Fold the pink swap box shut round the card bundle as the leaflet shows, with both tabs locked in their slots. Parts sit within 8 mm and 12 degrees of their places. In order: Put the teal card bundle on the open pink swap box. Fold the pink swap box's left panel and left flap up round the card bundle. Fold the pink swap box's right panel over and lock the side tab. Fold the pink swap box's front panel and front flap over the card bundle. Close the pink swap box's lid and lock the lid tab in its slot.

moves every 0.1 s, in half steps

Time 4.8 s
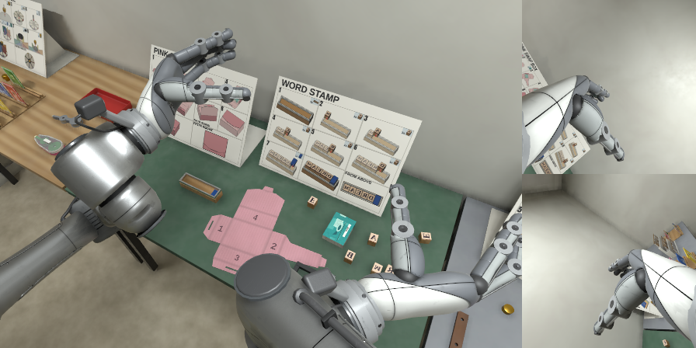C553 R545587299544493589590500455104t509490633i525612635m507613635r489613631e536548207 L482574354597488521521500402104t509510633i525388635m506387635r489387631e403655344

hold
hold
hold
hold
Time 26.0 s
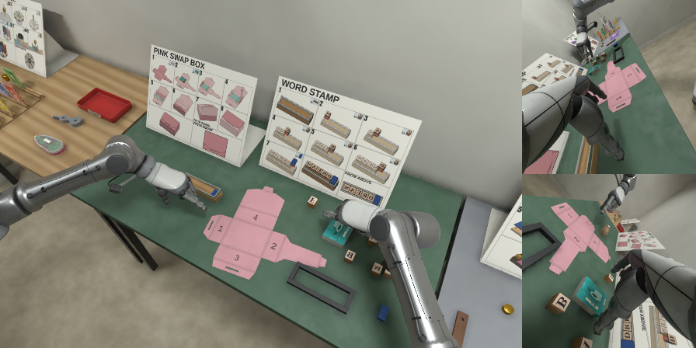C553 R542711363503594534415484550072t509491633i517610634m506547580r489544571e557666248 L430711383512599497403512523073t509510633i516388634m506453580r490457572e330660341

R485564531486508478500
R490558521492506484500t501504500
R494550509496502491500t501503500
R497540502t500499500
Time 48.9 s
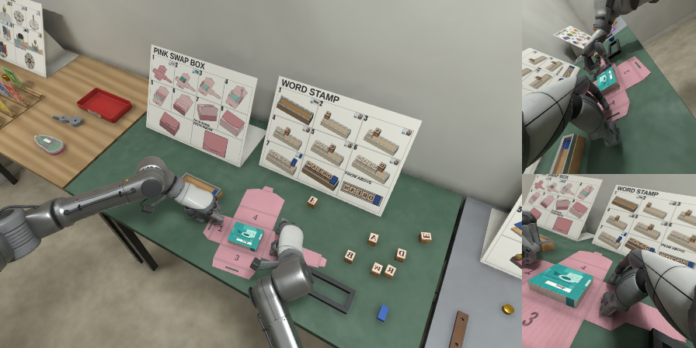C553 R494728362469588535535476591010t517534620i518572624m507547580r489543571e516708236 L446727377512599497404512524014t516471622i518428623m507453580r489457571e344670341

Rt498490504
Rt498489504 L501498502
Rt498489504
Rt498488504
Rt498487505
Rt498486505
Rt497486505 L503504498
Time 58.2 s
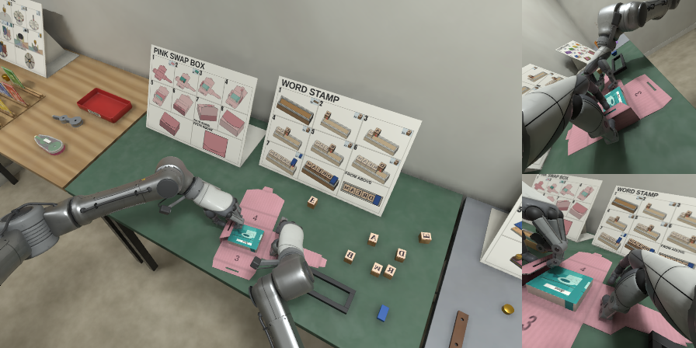C553 R495727363469588536535476591014t516530622i518572624m507547580r489543571e516708237 L463721370520598493407521530011t517467621i518427624m507453580r489457571e354671343

L522502490t500499501
L519502492t500500501
L503490498t500501501
L488474503t500501500
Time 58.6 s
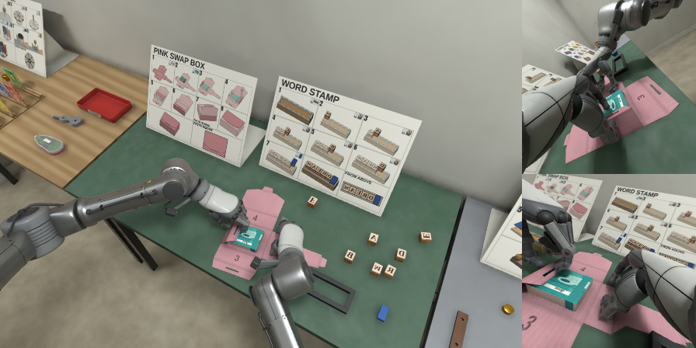C553 R495727363469588536535476591014t516530622i518572624m507547580r489543571e516708237 L466721369520598493407521529011t517468622i518428624m507453580r489457571e356671343

L484460505t500502500
L489454502
L497468499t500502500
hold
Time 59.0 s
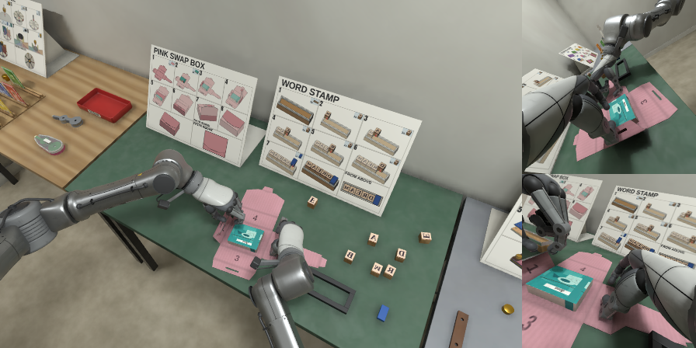C553 R495727363469588536535476591014t516530622i518572624m507547580r489543571e516708237 L464714370520598494407521529013t516469622i518428624m507453580r489457571e353668344

hold
L500498500
hold
hold
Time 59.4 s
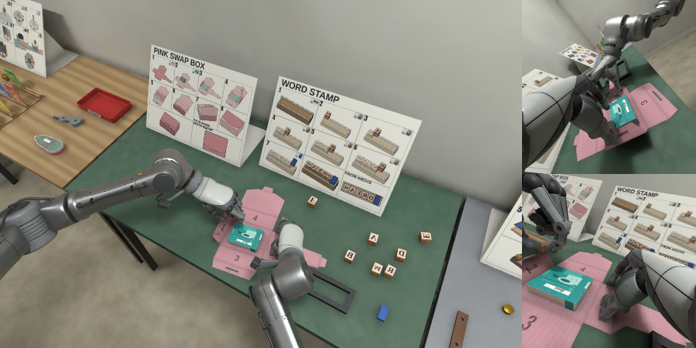C553 R495727363469588536535476591014t516530622i518572624m507547580r489543571e516708237 L464713370520598493407521529014t516470622i518428624m507453580r489457571e353668344

hold
hold
L498500501
hold
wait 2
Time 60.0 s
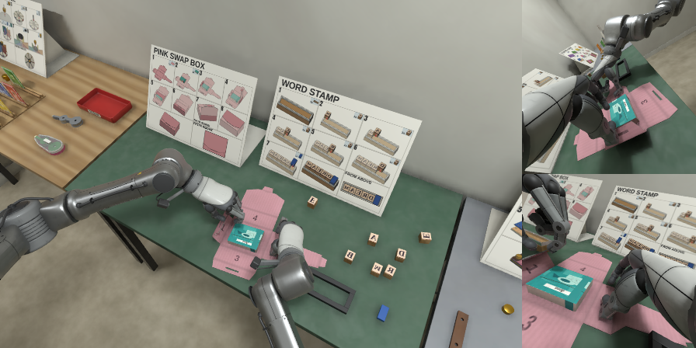C553 R495727363469588536535476591014t516530622i518572624m507547580r489543571e516708237 L463713370520598493407521529014t516470622i518428624m507453580r489457571e353668344

R500500493 L508500495497486502500t499503500i499497500
R503480493500498500500 L516500492493470504500t499507500i499494500
R511478491501488497500e546476501 L518500488491464504500t499510500i499491500
R520482487499474491500t499495501e577456500 L517498489491464504500t498511503i499490503
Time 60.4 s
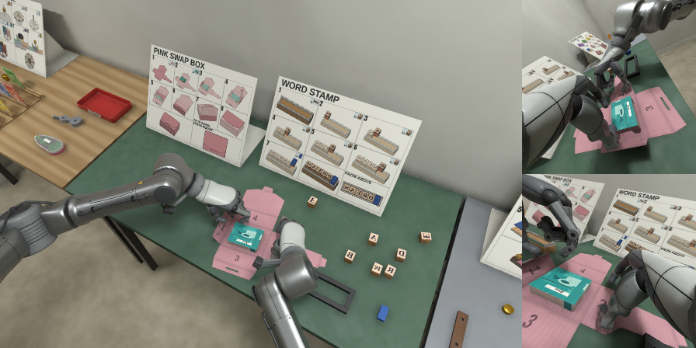C553 R496725361469589533529476593030t513514626i518572624m507547580r489543571e520706236 L466713369519598491402519510026t515479622i517420624m506453580r489457571e353670343

R526488485500466488500t502511498e590444503 L516500487491462504500t497513507i499489506
R527488487498464489500t503514497 L518500488491462504500t497514509i500493507
R527488487498466489500t502512497 L518502488491462504500t498510508i501493508
R527488487497466488500t501506498 L517502489491464504500t498507504i500490505
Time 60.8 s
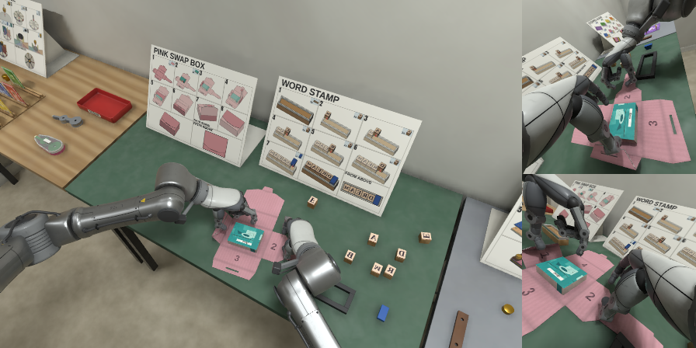C553 R501723359469592525507476597017t516527623i518572624m507547580r489543571e537694237 L470714367518598489402516485046t512493632i516409633m506453580r489457571e354675340

R527488487497464488500 L515502490491464501500t499506501i500489502
R526488488497464488500 L513504491491462501500
R525488486495464489500 L512506492491462504500i500497500
R525490486495464489500 L509508492491462504500t500502500
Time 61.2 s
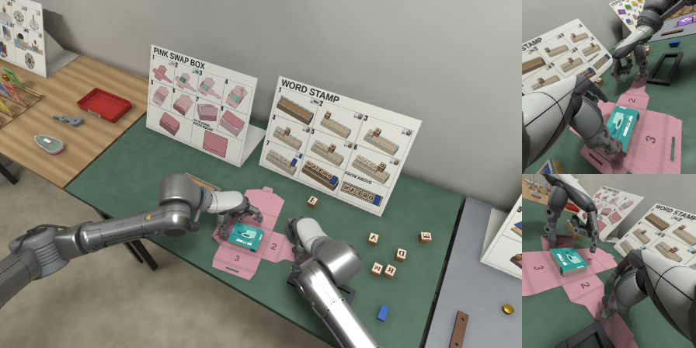C553 R507722356473595515478479595014t516529622i518572624m507547580r489543571e551679240 L473715366519597487411511456057t511499633i516398635m506453580r489457571e357682335

R526488485498464489500 L507508493492464503500
R526490485498466489500 L506512494491464501500
R526492485497466488500 L504512495491464501500
R525496486497466488500 L504514495491462501500
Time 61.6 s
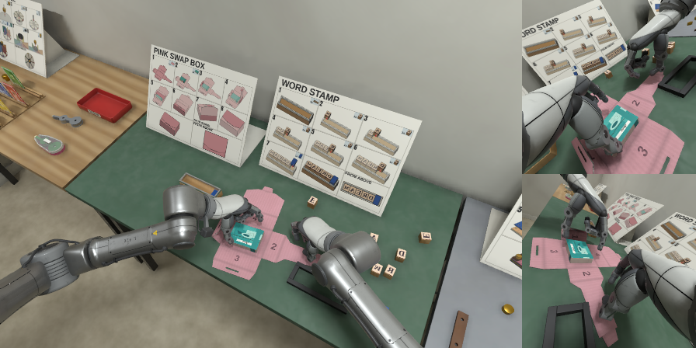C553 R512721353478597508454483587014t516529622i518572624m507547580r489543571e559665244 L475717365522596485425507434058t510500633i516398635m506453580r489457571e362690329

R525498486500464488500 L502516496492462503500e526528471
R525502484500464488500 L501516497492462503500e526524471
R525506484500464488500 L499516498493464500500e528524470
R524512482501466490500 L501518497493464500500e530526469
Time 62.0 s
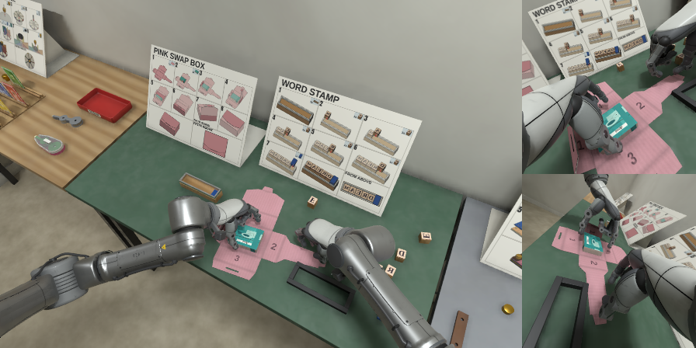C553 R518722350485599504433487573014t516529622i518572624m507547580r489543571e562657247 L475720365526596486446502416058t510500633i516398635m506453580r489457571e367695322

R524514482502466489500 L501518497492462503500
R526518481504464488500 L499520496492464503500
R526518481504464488500 L498530497496478501500
R524518482503468491500 L498540497
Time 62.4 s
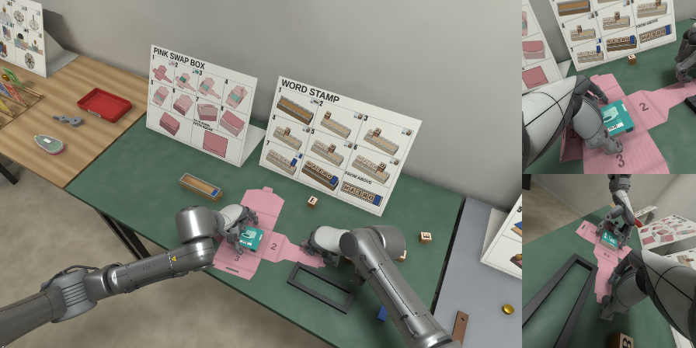C553 R523726346491600504418490556014t516529622i518572624m507547580r489543571e561657249 L476725364528595486463497407058t510500633i516398635m506453580r489457571e372700316

R514510489501480494500 L497530499
L496522498
hold
hold
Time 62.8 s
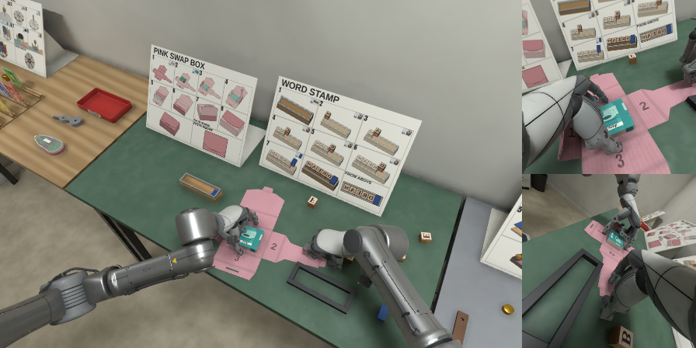C553 R526727345493600504413492548014t516529622i518572624m507547580r489543571e560658250 L476726364528595487464498407058t510500633i517399635m506453580r489457571e372701315

Lt500499501
Li499499501
R498498504
hold
hold
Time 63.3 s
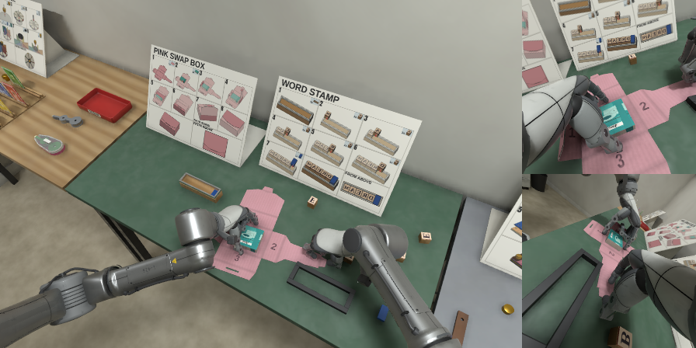C553 R525727345493600504413492548014t516529622i518572624m507547580r489543571e560658250 L476726365528595488464499407057t510500634i516399636m506453580r489457571e372701315

R498500501 Lt500491501i500507501m500500498r500500498
Lt501482501i501516501m500500496r500500497
Lt501472500i501526500r500500497
R498504501 Lt501471499i501527499m500500497r500500497
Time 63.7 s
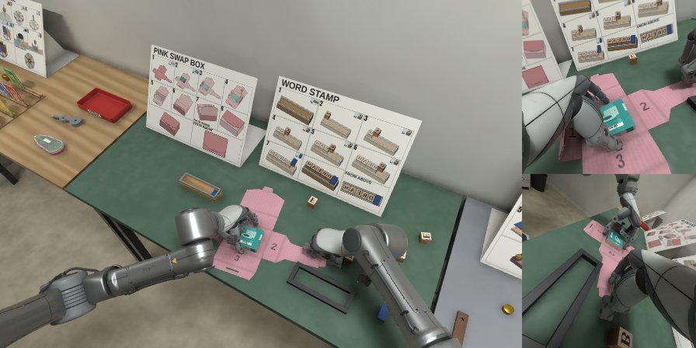C553 R525727345493600504413492548014t516529622i518572624m507547580r489543571e560658251 L476726365528595488464499407053t511497635i517402637m507453577r489457569e372701315

R499512503 Lt501474499m500500497r500500497
R495514503 Lt500484498i500515498m500500497r500500497
R489508505 Lt500491499i500507499m500500497r500500497
R486502504 Lt499500499i499498499m500500497r500499497
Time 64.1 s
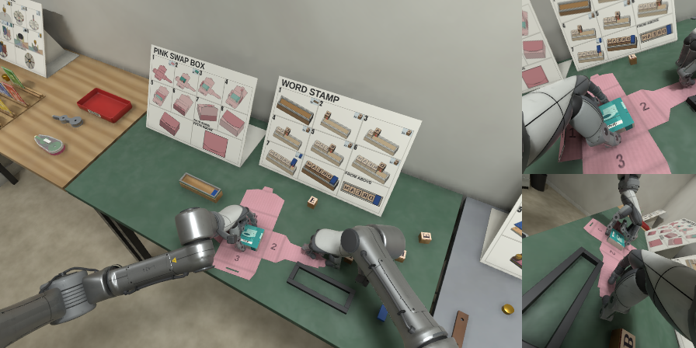C553 R524729346493600504413492549015t516528622i518571623m507547580r489543571e559659251 L476726365528595487464498407040t512488634i517411636m507453573r489456564e372701315

Ri499501500 Lt499504499i499495499m500500497
R492502503 L498524497498500501500t499504500m500500501r500499501
Rt501503500 Lm500500504r500500504
Rt501504500 Lm500500506r500501505
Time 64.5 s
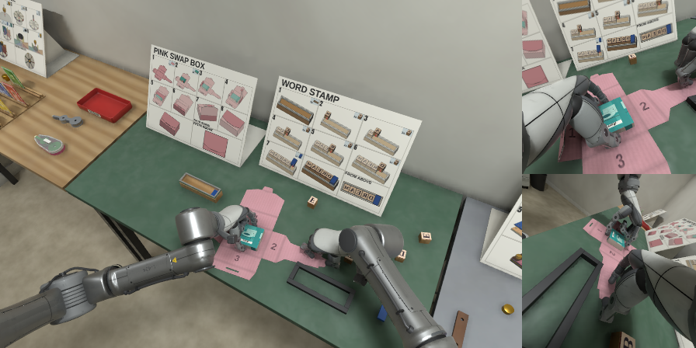C553 R524729346493600504413492549018t516526622i518572623m507547580r489543571e559659252 L476726365528595487464498407040t512488634i517410635m507453574r489456566e372701315

Rt501505500
Rt501506500 Lm500500503r500500503
R494502502499498496500t501507500
R492498503496500491500
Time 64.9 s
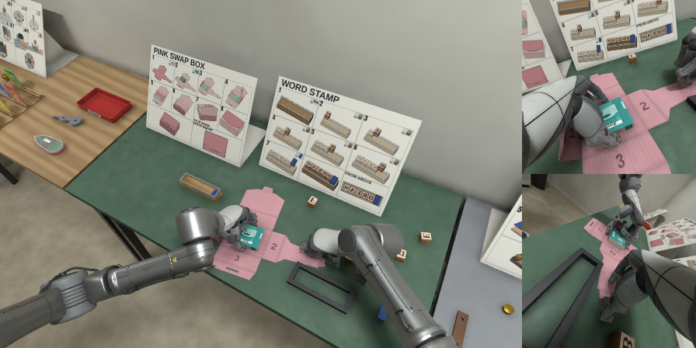C553 R524729346495600503413494548017t516526623i518572623m507547580r489543571e559659252 L476726365528595487464498407040t512488634i517410635m507453578r489456570e372700315

R491494504494500487500t501507499
R491490504492500488500t501508499
R491488504493500490500t502509498
R489486505
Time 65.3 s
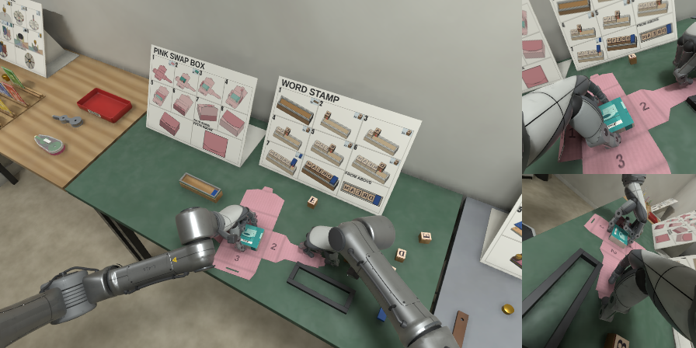C553 R524727346503600498413504549016t516527623i518572623m507547580r489543571e559656254 L476726365528595487464498407040t512489634i517410635m507453578r489456570e372700315

R491486504500498500500
R496486501503498505500t502509497e503492498
R508496495505500508500
R522506490508500512500t501503499
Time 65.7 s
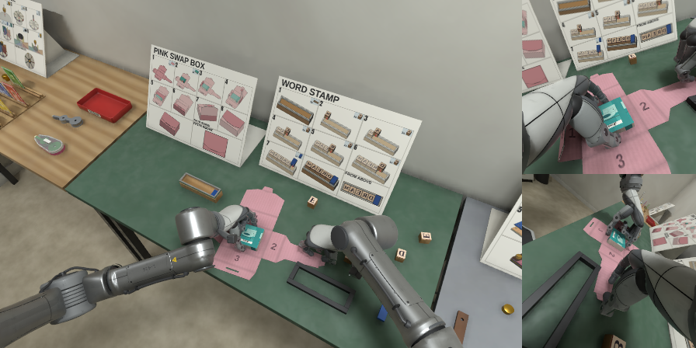C553 R524726346499600501412499548008t517535621i518572623m507547580r489543571e560654254 L476726365528595487464498407040t512488634i517410635m507453578r489456570e372700315

R523516492506500513500t499496501
R513522494506500513500t499494501
R498518501507500510500t499495501
R488508503
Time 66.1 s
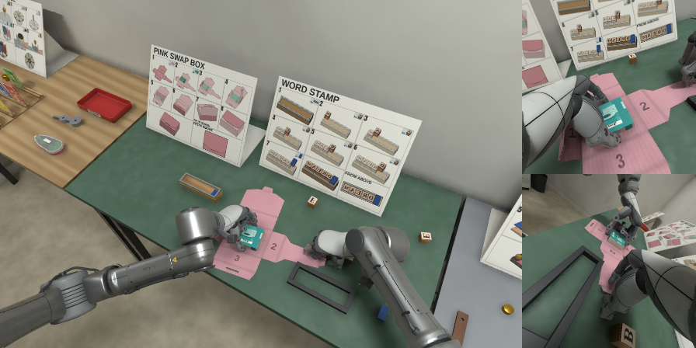C553 R526729346491599505413490548013t516530622i518572623m507547580r489543571e560658250 L476726365528595487464498407040t512488634i517410635m507453578r489456570e372700315

R483498506496500493500
R486498504488500477500
R490494507483500470500
R489494505483500470500
